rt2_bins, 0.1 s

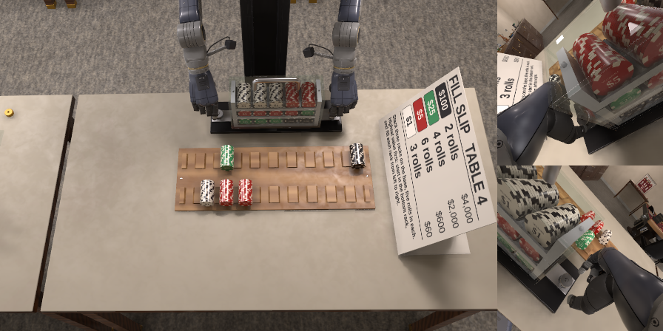R 275 -160 58, 0 0 -100, 97 24 0, 28, tips 15 17 125, 15 76 125, 6 44 75, -10 40 66, -21 39 60. L 272 206 38, 0 0 -100, -100 0 0, 11, tips 7 -29 124, 24 -65 126, 6 -44 69, -10 -42 62, -22 -40 56. Base. Camera 1061 -5 1303, -43 -3 -90, -1 100 -3

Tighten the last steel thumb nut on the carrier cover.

0 128 128 128 128 128 128 182 128 128 128 128 128 128 128 128 128 128 128 128 128 128 128 128 128 128 128 128 128 255 128 128 128 129 129 128 128 128 128 128 128 128 128 128 128 128 128 128
